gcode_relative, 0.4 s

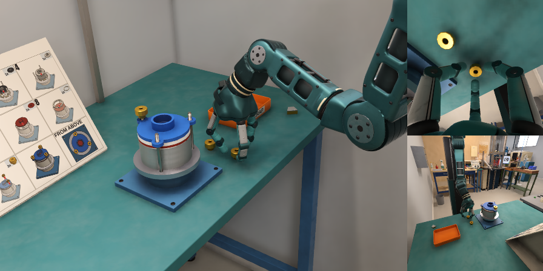R 475 -64 886, 0 0 -100, -94 -35 0, 39, tips 0 -28 152, 24 14 152, -24 14 152. Base. Camera -68 735 1494, 54 -67 -51, -80 -59 -6

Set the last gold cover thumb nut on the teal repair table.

G91 G1 X1.1 Y2.9 Z81.5 A0.0 B-0.2 C3.1 S39.8
